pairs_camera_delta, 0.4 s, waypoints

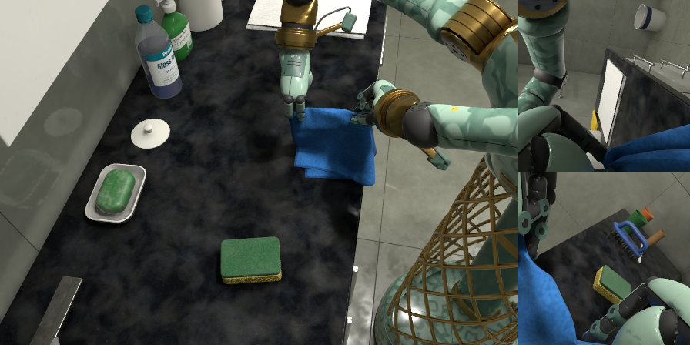R 66 -96 808, 7 59 81, -24 79 -56, 0, tips 13 28 105, 19 40 105, 5 38 53. L 160 -92 777, -44 27 86, -23 89 -40, 0, tips 11 -34 104, 13 -49 106, 6 -38 53. Camera 724, -7 -59 -81

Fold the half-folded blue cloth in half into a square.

R: position x=-1 y=+10 z=+8 thumb thumb_x=+1 thumb_y=+13 thumb_z=-4 index index_x=-3 index_y=-9 index_z=-4 middle middle_x=+0 middle_y=+0 middle_z=+0 | L: position x=+0 y=+11 z=+11 rotation rx=-1.8 ry=-0.4 rz=+0.1 grip=+1 thumb thumb_x=+3 thumb_y=-10 thumb_z=-4 index index_x=+2 index_y=+11 index_z=-4 middle middle_x=+0 middle_y=+0 middle_z=+0
